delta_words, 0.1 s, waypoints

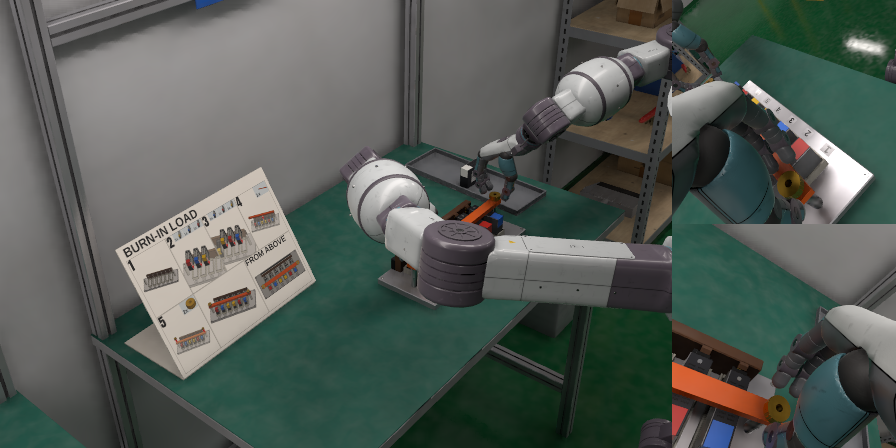R 365 1059 1795, 2 100 1, -65 1 76, 38, tips 21 28 153, 33 87 155, 9 87 154. L 141 1058 1538, -1 100 -2, -87 -2 -50, 38, tips 21 -29 153, 33 -87 154, 9 -87 154. Base. Camera 1176, -2 54 84, 100 3 0

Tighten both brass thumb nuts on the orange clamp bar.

R away 1 tipnear 1 ccw 38 tipleft 1 close 1t500500500i500500500 L right 1 tipaway 1 ccw 38 open 1t500500500i500499500m500500500 B500500500
